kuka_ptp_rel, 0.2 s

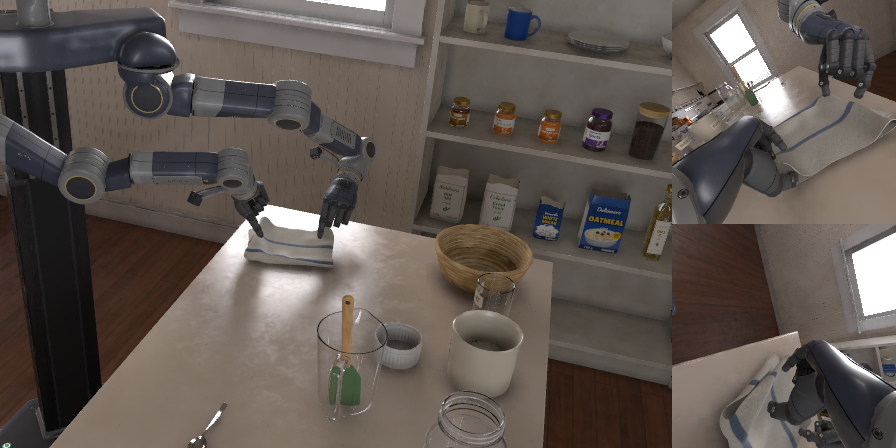R joints -70 67 11 26 29 -79 -114, 212 412 53, 13 40 -91, -97 23 -4, 32, tips 15 14 125, 15 79 126, 6 43 74, -10 40 66, -21 39 60. L joints 66 84 133 43 -93 -111 -142, 252 566 26, 17 -37 -91, -73 57 -37, 20, tips 15 -23 125, 15 -72 125, 6 -43 74, -10 -40 65, -22 -39 59. Torso joints 654. Camera 1602 -218 904, -75 46 -48, 48 87 7

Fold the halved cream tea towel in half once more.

R: PTP_REL {A1 -0.32, A2 -1.94, A3 0.01, A4 1.94, A5 -0.13, A6 0.97, A7 0.44}
R: GRIP(31.8)
L: PTP_REL {A1 -0.02, A2 0.02, A3 -0.01, A4 0.05, A5 -0.01, A6 0.00, A7 -0.03}
L: GRIP(23.5)
